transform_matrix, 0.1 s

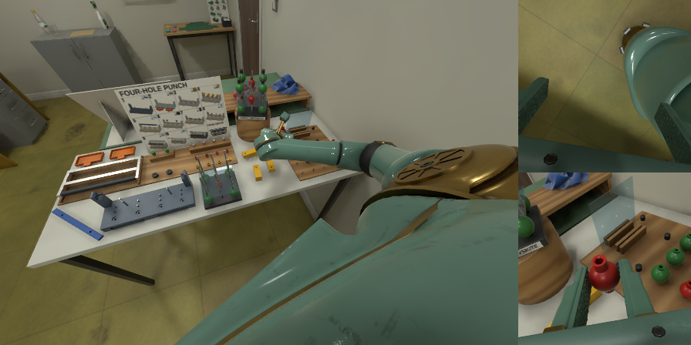R 500 -472 968, 48 -77 -41, -85 -53 1, 29. L 97 335 749, 0 0 -100, 0 -100 0, 110. Base. Head -38 51. Camera 109 -47 1418, 49 -39 -78, -62 -79 0
right matrix: 0.221 -0.848 0.482 0.500 -0.344 -0.531 -0.774 -0.472 0.912 0.005 -0.409 0.968; gripper: 0.029
left matrix: 1.000 0.000 -0.001 0.097 0.000 -1.000 0.000 0.335 -0.001 0.000 -1.000 0.749; gripper: 0.110
base: 0.000 0.000 0.000
head: -0.666 0.892

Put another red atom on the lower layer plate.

right matrix: 0.246 -0.798 0.550 0.509 -0.330 -0.603 -0.727 -0.418 0.911 -0.003 -0.412 0.975; gripper: 0.021
head: -0.664 0.892
